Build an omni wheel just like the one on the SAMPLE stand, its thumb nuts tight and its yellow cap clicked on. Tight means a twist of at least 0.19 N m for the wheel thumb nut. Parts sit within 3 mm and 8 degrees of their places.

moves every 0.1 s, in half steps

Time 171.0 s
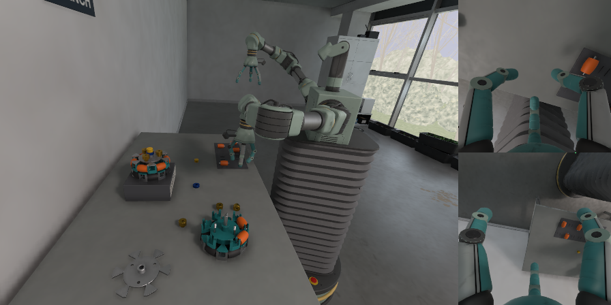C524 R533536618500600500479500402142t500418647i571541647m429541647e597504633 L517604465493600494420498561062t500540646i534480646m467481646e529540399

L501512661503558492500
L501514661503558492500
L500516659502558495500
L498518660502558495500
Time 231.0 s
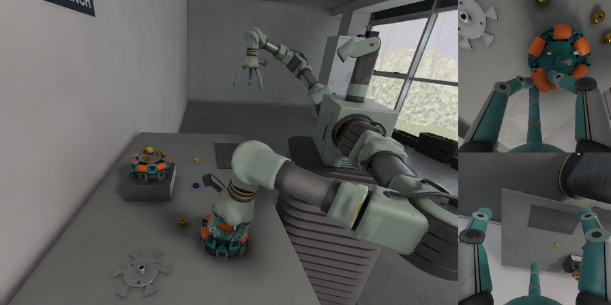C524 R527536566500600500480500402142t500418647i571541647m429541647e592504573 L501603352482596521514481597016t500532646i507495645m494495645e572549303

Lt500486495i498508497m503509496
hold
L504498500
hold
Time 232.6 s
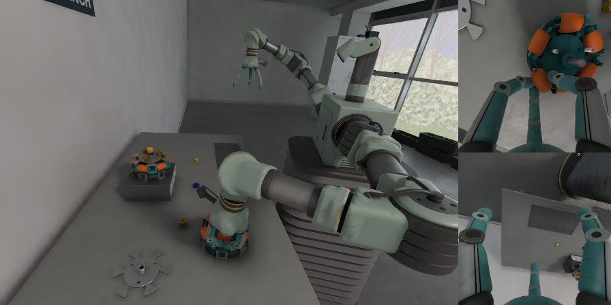C524 R527536566500600500480500402142t500418647i571541647m429541647e592504573 L501609352494598520512481597016t500532646i507495645m494496645e566549305

L498510501
L500510500499500494500
L503510501
L501510502
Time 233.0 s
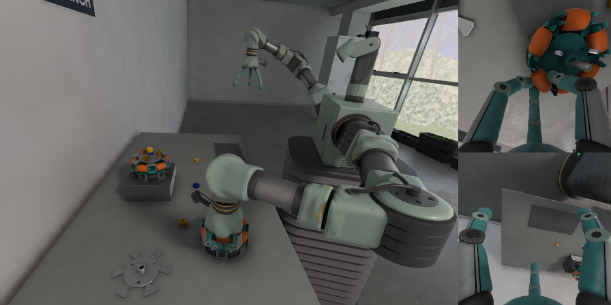C524 R527536566500600500480500402142t500418647i571541647m429541647e593504573 L500612352501598519511481598016t500532646i507495645m494496645e562549307

L500512500
L500510500
L502506499
hold
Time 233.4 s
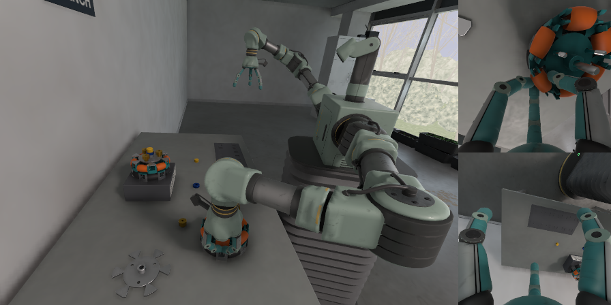C524 R527536566500600500480500402142t500418647i571541647m429541647e592504573 L500614352502598519511481598016t500532646i507495645m494496645e561549307

hold
hold
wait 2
L502496504
hold
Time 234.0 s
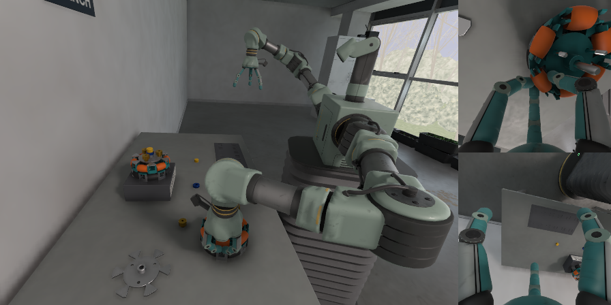C524 R527536566500600500480500402142t500418647i571541647m429541647e592504573 L500614352501598519511481598016t500532646i507495645m494496645e561549307

hold
hold
Lt500492497i499504498m502505498
Lt500499500i500501500m500501500
Lt500501500i501499500m499499500
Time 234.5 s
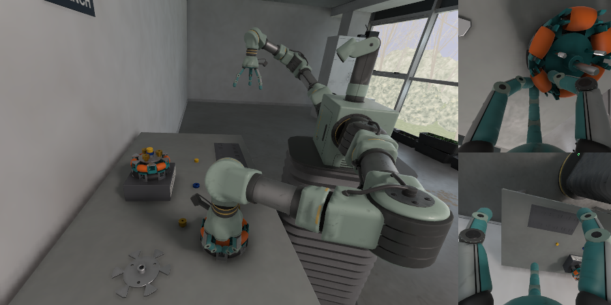C524 R527536566500600500480500402142t500418647i571541647m429541647e592504573 L500614352501598519511481598018t500533646i508494645m493495645e561549307

Lt500502500i502499500m498499500
Lt500503500i504499500m496499500
Lt500506500i509496501m491496501
Lt500514500i525487501m473486501
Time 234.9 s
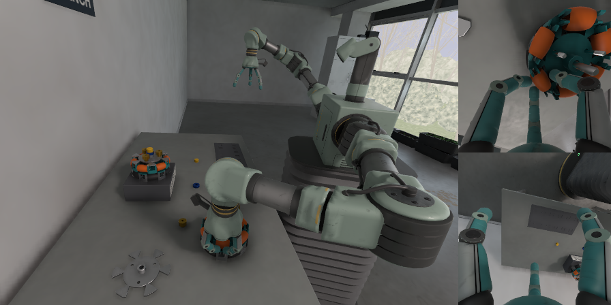C524 R527536566500600500480500402142t500418647i571541647m429541647e592504573 L500614352501598519511481598029t500538647i513492645m488492645e561549307

Lt500511500i522488501m476487501
Lt500505500
Lt500498500m493496500
Lt500494500
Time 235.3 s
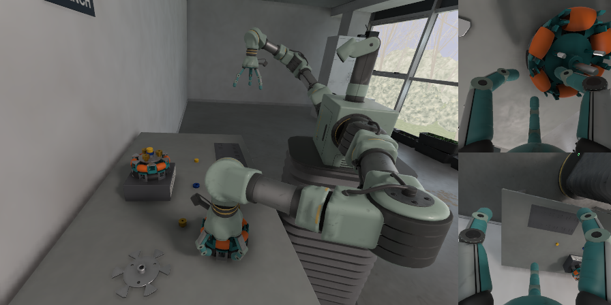C524 R527536566500600500480500402142t500418647i571541647m429541647e592504573 L500614353501598519511481598065t500545647i533481646m467481646e561549307

Lt500494500i501499501
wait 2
Lt500499500
hold
L502490499
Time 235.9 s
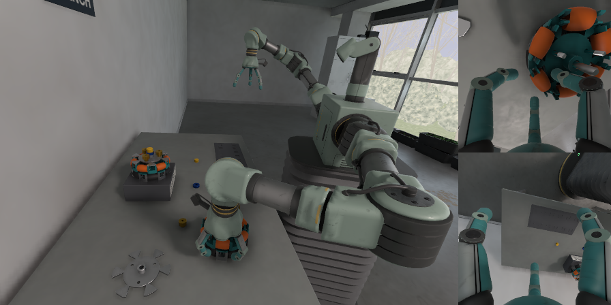C524 R527536566500600500480500402142t500418647i571541647m429541647e592504573 L500614353501598519511481598062t500539647i534480647m467480646e561549307

L500468500
L488450497498498501500
L464444495496496500500e467478515
L432456488493492499500e439470531
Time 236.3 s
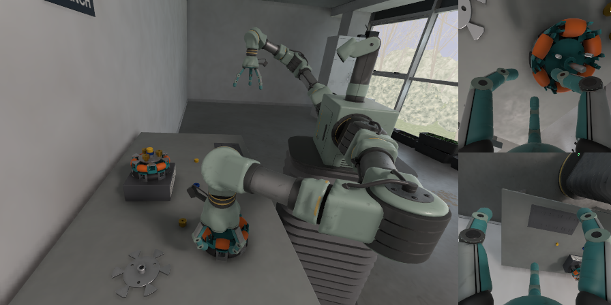C524 R528536566500600500480500402142t500418647i571541647m429541647e592504573 L497607352501598518509482598062t500539647i534480647m467480646e560548308

L396476481488488499500e410470547
L369498476484484499500
L355514474482482500500
L353528475482480500500
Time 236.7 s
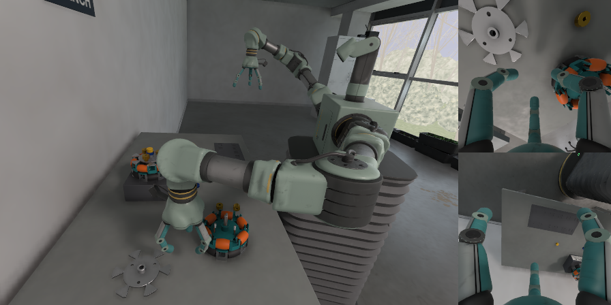C524 R527536566500600500480500402142t500418647i571541647m429541647e592504573 L474606347501600510500490600062t500539647i534480647m467480646e543543317

L360538476483482501500
L377542479486484502500
L406540483488488503500
L436532486490490502500
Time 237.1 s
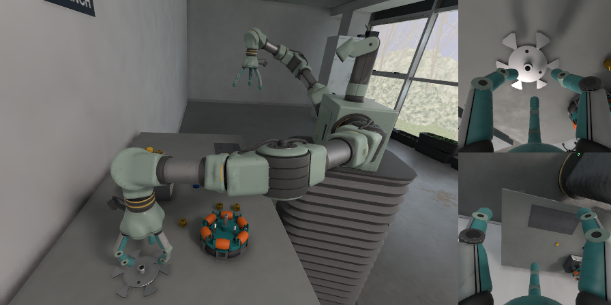C524 R527536566500600500480500402142t500418647i571541647m429541647e593504573 L454614344501600502491498600062t500539647i534480647m467480646e525545334

L468518493
hold
L499500498
hold
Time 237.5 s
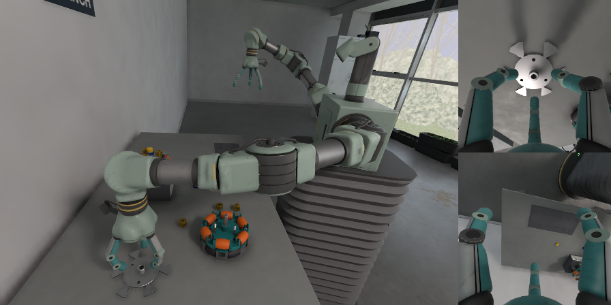C524 R527536566500600500480500402142t500418647i571541647m429541647e593504573 L451615343500600500489500599062t500539647i534480647m467480646e521547339

hold
hold
L504514500t500493500i494504500m505503501
L506528499t500488500i489507500m510506501
L506540499t500488500m510506500
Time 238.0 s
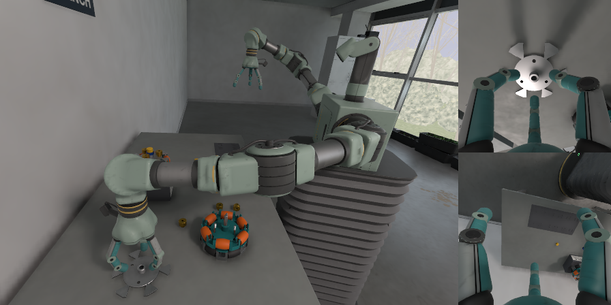C524 R527536566500600500480500402142t500418647i571541647m429541647e593504573 L451618343500600500489500599052t500533647i529483647m470483647e521548339

L504536500t500497500i495503499m504503499
L502526499t500493498i491505497m509505497
L503510501t500498499i497502499m503502499
Lt500494498i493504498m507504498
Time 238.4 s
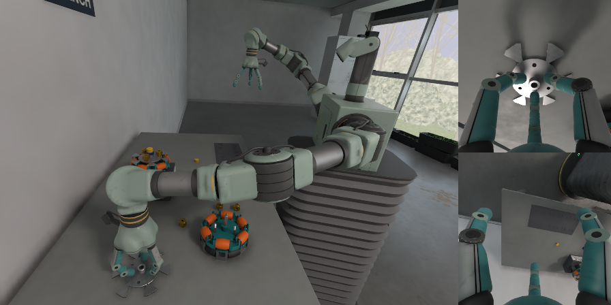C524 R527536566500600500480500402142t500418647i571541647m429541647e593504573 L451623343500600500489500599032t500525645i520489645m479488645e521551340

Lt500502501i502499501m498499501
Lt500501501i503498501
hold
hold
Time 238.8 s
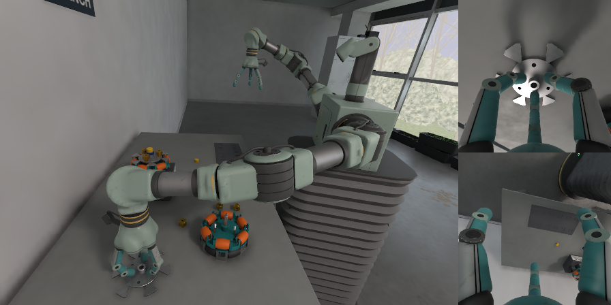C524 R527536566500600500480500402142t500418647i571541647m429541647e593504573 L451623343500600500489500599035t500526646i522487646m478487646e521551340

Lt500496501i497502501m503502501
Lt500496500
Lt500495500m504502500
Lt500494500i495503500m505503500
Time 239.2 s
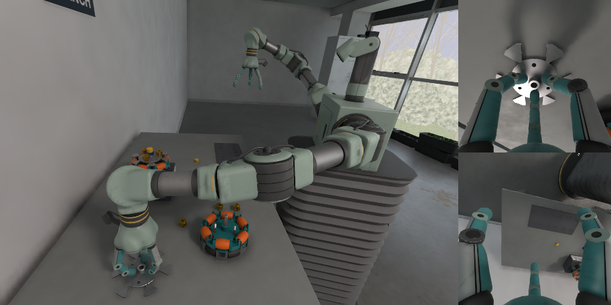C524 R527536566500600500480500402142t500418647i571541647m429541647e593504573 L451623343500600500489500599027t500521647i519489647m481489647e521551340

Li495503500m505503500
Lt500495500i495503500
Lt500495500i495503500m505503500
Lt500495500i497501500m505503500
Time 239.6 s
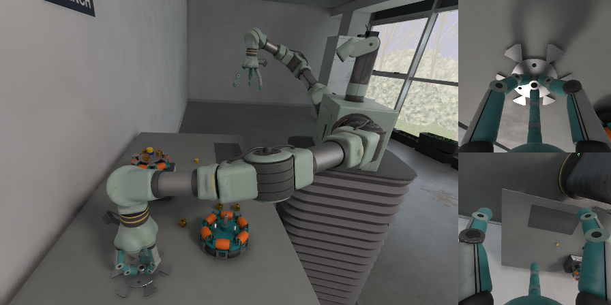C524 R527536566500600500480500402142t500418647i571541647m429541647e593504573 L451623343500600500489500599017t500515647i515492647m485492647e521551340

Lt500499499i498501499m502501499
Lt500493496i490506494m509505494
Lt500488493i482510489m516510490
Lt500484491i479512486m520512486
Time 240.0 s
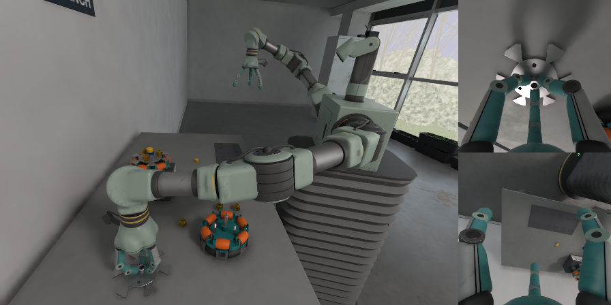C524 R527536566500600500480500402142t500418647i571541647m429541647e593504573 L451623343500600500489500599013t500514646i513493646m486493646e521551340

Lt500485492m520511488
Li480511488
Lm520510488
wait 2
L522468509500514500500
L543438521500530500500
L573408536500548500500
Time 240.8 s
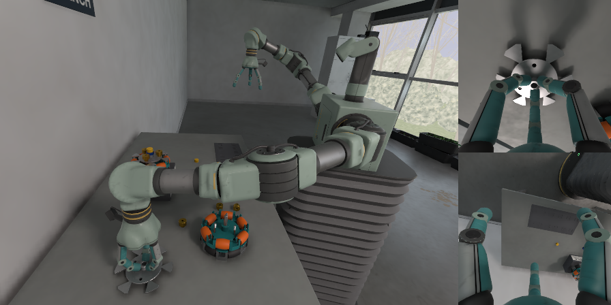C524 R527537566500600500480500402142t500418647i571541647m429541647e593504573 L453619344500600500496500600013t500514646i513493646m487493646e523548336

L594396548500562500500
L612396558500572500500
L619404563500580500500
L627420568499586498500
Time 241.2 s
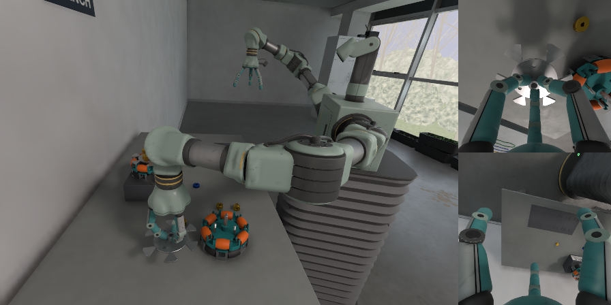C524 R528536566500600500480500402142t500418647i571541647m429541647e593504573 L470602353499600500535501594013t500514646i513493646m487493646e535539324

L631436571499590498500
L634458572499592498500
L629478567501588497500
L608498555501574497500
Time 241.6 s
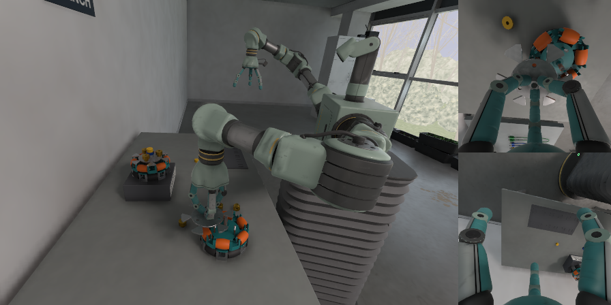C524 R527536566500600500480500402142t500418647i571541647m429541647e593504573 L492594365499600499578502563013t500514646i513493646m487493646e545536317

L579512540501554497500
R502498499 L547512524501532497500
hold
hold
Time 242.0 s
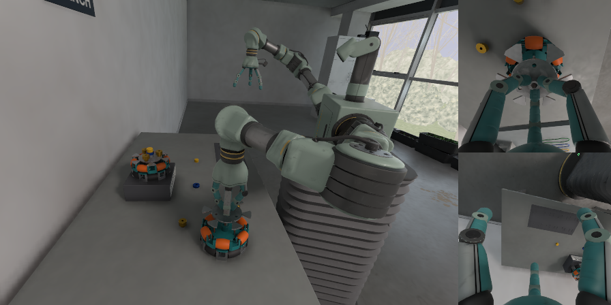C524 R527536566500600500480500402142t500418647i571541647m429541647e592504573 L503596370499600500591501541013t500514646i513493646m487493646e547537315

hold
hold
L502498499i479510488m520509488
L500500500500498500500
L498502501
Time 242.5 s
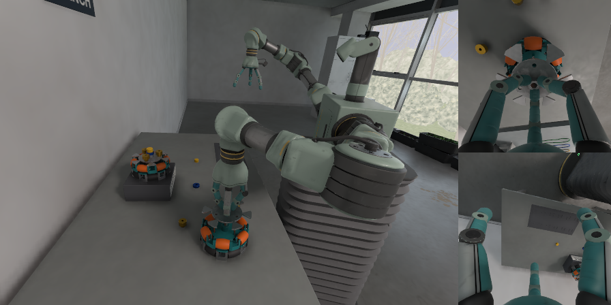C524 R527536566500600500480500402142t500418647i571541647m429541647e593504573 L503596370500600500591500542013t500513646i513493646m487492646e547537315

L498504501501498502500
L501508502
L503510501
L503512501
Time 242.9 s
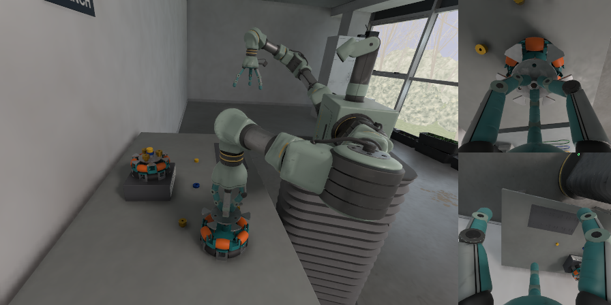C524 R527536566500600500480500402142t500418647i571541647m429541647e593504573 L502598370499600500591500542013t500513646i513493646m487492646e547538315

L502510499
L502510499
L502510499
L502512499
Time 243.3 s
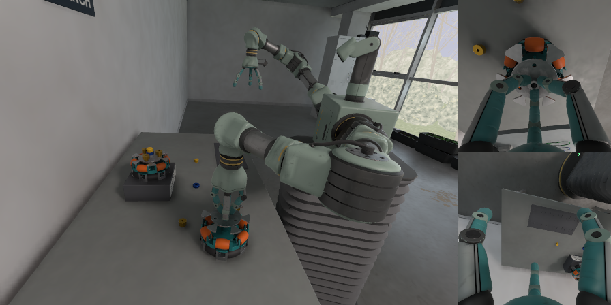C524 R527536566500600500480500402142t500418647i571541647m429541647e593504573 L502600370499600500591500542013t500513646i513493646m487492646e547539315

L502512499
L502512499
L503510501
L503510501
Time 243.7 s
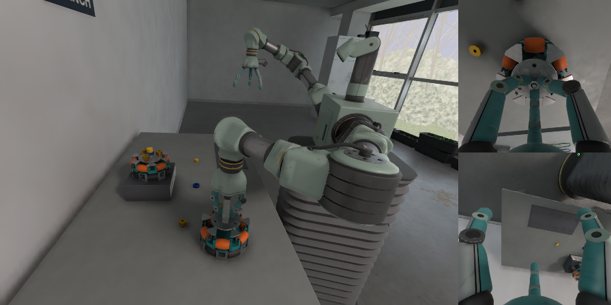C524 R527536566500600500480500402142t500418647i571541647m429541647e592504573 L502603370499600500591501542013t500513646i513493646m487492646e547540315

L503510501
L502510499
L502510499i478510487
L502510499
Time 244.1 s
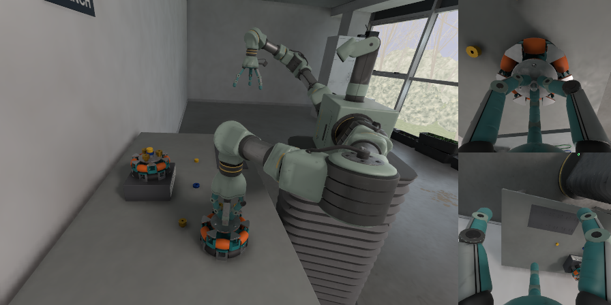C524 R527536566500600500480500402142t500418647i571541647m429541647e592504573 L502605370499600500591501542013t500513646i513493646m487492646e547541315

L502512499
L503510501
L503506501
hold
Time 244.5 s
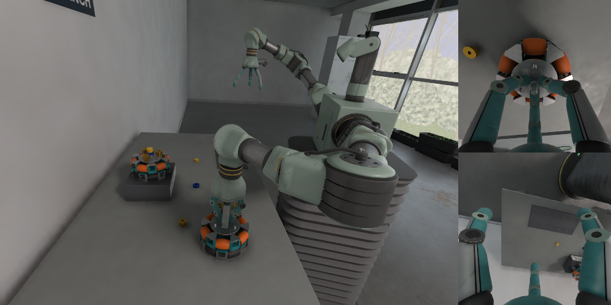C524 R527536566500600500480500402142t500418647i571541647m429541647e592504573 L502607370499600500591501542013t500513646i513492646m486492646e547541315

hold
L502498499
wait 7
Lt500490495i485507491m515506492
Lt500497499i495502498m505502498
Lt500501500i501500500m499500500
Lt500502500i502499500m498499500
Lt500503500i503498500m497498500
Lt500504500i504498500m496498500
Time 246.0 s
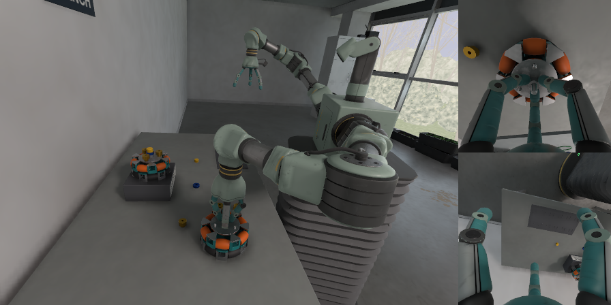C524 R527536566500600500480500402142t500418647i571541647m429541647e592504573 L502607370499600500591501542018t500516646i515491646m484491646e547541315

Lt500510500i508495500m492495500
Lt500511500i509495500m491494500
Lt500511500i508495500m492495500
Lt500507500i503498500m494496500
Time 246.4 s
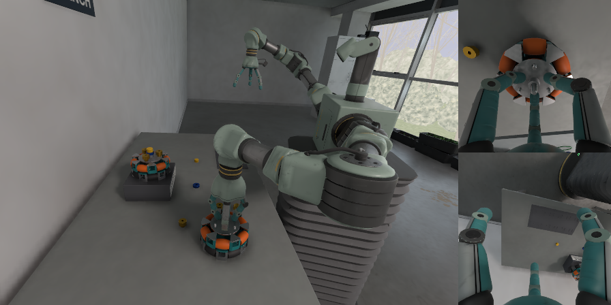C524 R527536566500600500480500402142t500418647i571541647m429541647e592504573 L502607370499600500591501542038t500527646i523487646m476486646e547541315

hold
Lt500494499i493504498m507504498
Lt500487497i485509495m515509495
Lt500482494i480512490m522513491
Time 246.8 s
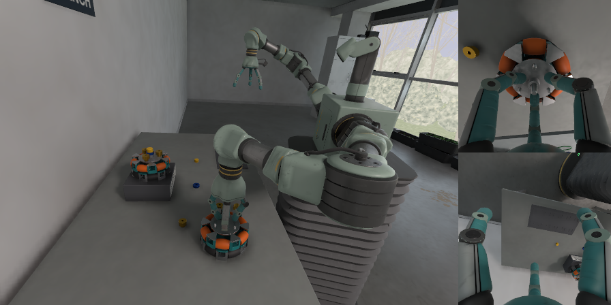C524 R527536566500600500480500402142t500418647i571541647m429541647e592504573 L502607370499600500591501542030t500524645i519489645m480488644e546541315

Lt500486495i484509492
Lt500508503i510494504m491495504
L503490501t500513505i513491506m488492506
L503470501t500514505i515490506m486491506
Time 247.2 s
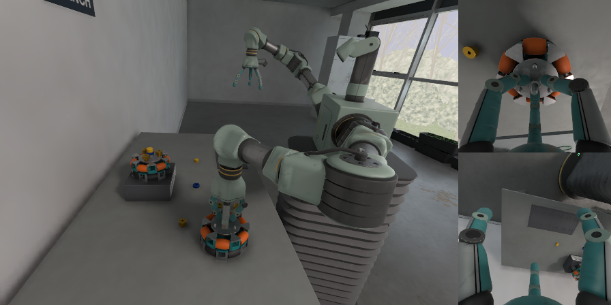C524 R527536566500600500480500402142t500418647i571541647m429541647e593504573 L502607370499600500591501542021t500520644i516492644m484491644e547541315

L501450502498498501500t500506502i506496502m494496502
L493446503498490501500t500500499i500500499m500500499
L484458508500476500500t500498499
L463476515500450500500i498501499
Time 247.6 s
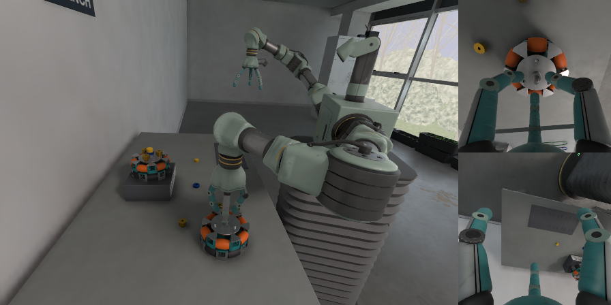C524 R527536566500600500480500402142t500418647i571541647m429541647e593504573 L501599371499600500588501547040t500528646i525486647m475486647e546539316

L447490523500426500500
L433502527500410500500
L430508531500404500500
L430514529500402500500
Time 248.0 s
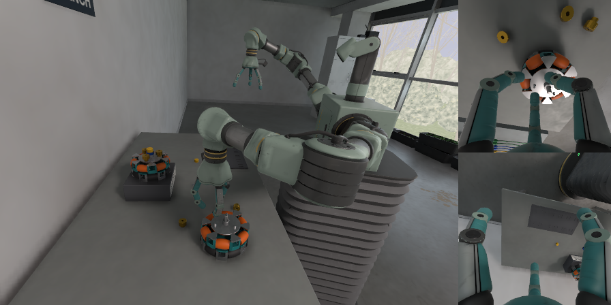C524 R527537566500600500480500402142t500418647i571541647m429541647e592504573 L490599375500600500556501583039t500527646i524486647m476486646e537538322

L430520529501400502500
L430528529501400502500
L431534528501402502500
L433544527500408500500
